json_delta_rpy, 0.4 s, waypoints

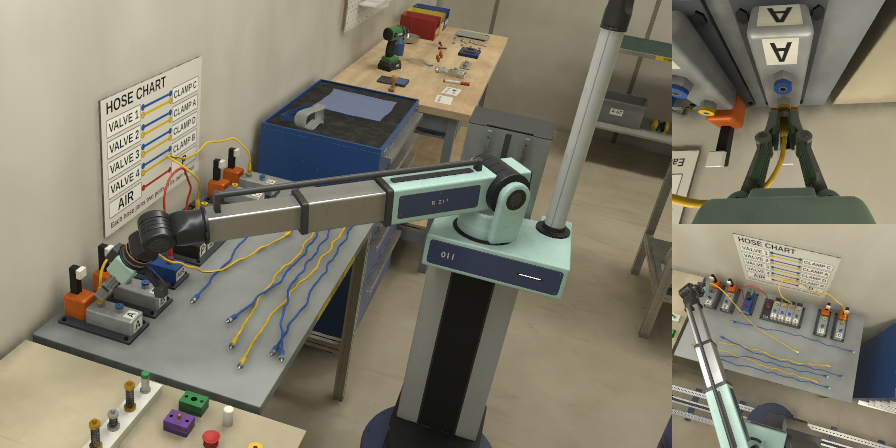R 573 -766 91, 1 -56 -83, 100 1 0, 11. Base. Camera 1712 34 1020, -86 -22 -46, -30 94 12

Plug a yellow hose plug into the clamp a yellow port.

{"arm": {"position": {"x": 0.0, "y": 0.0, "z": -18.0}, "rotation": {"roll": 1.0, "pitch": 0.1, "yaw": -0.1}, "grip": 0.00}, "base": {"forward": -0.2, "left": 0.0, "turn_left": 0.0}}
